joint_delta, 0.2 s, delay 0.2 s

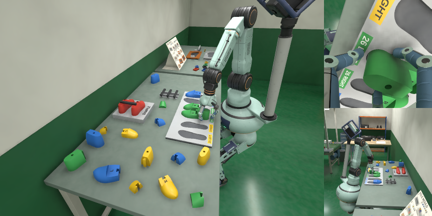R joints -22 -5 137 -8 36 63, 263 109 28, 1 0 -100, 83 -56 1, 62, tips 0 -37 147, 34 19 147, -35 20 146. Torso joints 120. Base. Camera 755 798 598, -26 -80 -54, -95 31 -1

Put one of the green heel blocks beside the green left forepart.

R499467480514556491501t500499500i499500500m501501500
